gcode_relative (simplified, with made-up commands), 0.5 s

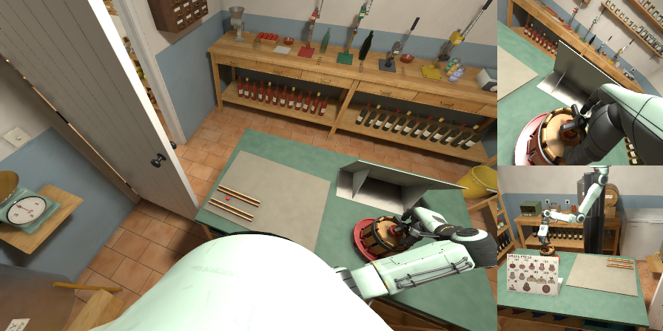R 357 -572 225, 0 0 -100, 91 -41 0, 51, tips 21 8 148, 20 104 149, 8 53 89, -13 48 79. Base. Camera 104 2 944, 59 2 -80, 3 -100 0

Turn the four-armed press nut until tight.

G91 G1 X-1.7 Y1.3 Z2.2 A0.0 B0.0 C0.0 S53.1
M100 (thumb) -2.5 -1.0 0.2
